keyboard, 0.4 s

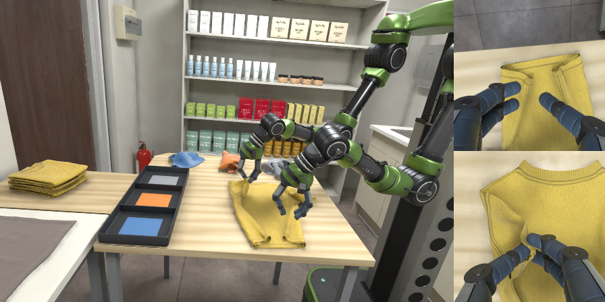R 121 462 975, 0 100 0, 99 0 15, 0, tips 0 -6 146, 12 5 148, -12 6 147. L 220 423 684, 0 100 0, -99 0 17, 22, tips 0 21 145, 12 -19 147, -12 -19 146. Base. Camera 534, 3 34 94, 100 -8 0

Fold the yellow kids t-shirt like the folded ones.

R> d16 f17 s2 L> x1
